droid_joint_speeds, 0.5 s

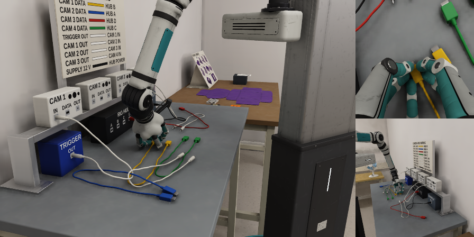R joints -87 81 76 -39 57 -22, 218 447 18, 50 -42 -76, -58 49 -65, 21, tips 0 -16 147, 17 -5 147, 16 11 144, -16 12 144, -17 -5 147. Torso joints 930. Base. Camera -721 847 401, 85 -45 -29, -47 -88 0

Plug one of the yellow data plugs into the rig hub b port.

[0.00, -0.07, 0.07, -0.01, -0.01, 0.01, 0.98, 0.000, 0.009, -0.006, -0.013, 0.004, -0.010, -0.011, -0.016, -0.007, 0.012, -0.014, -0.008, 0.013, 0.003, -0.010, 0.000, 0.000, 0.000, 0.000]
